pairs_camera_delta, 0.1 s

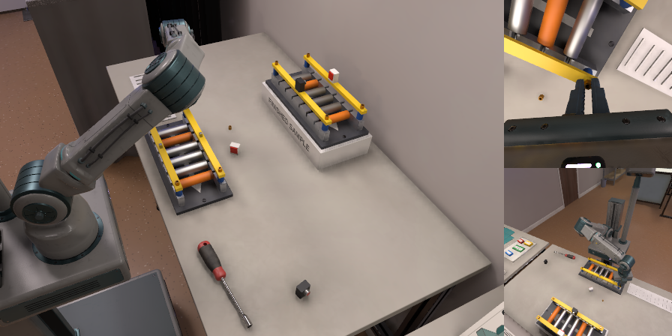R -207 -202 1227, -1 69 72, -83 -41 38, 9. Base. Camera 843, 1 -69 -72

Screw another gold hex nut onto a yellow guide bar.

position x=+0 y=+1 z=-1 rotation rx=-0.7 ry=+20.8 rz=+21.6 grip=-9 | base forward=+0 left=+0 turn_left=+0.0
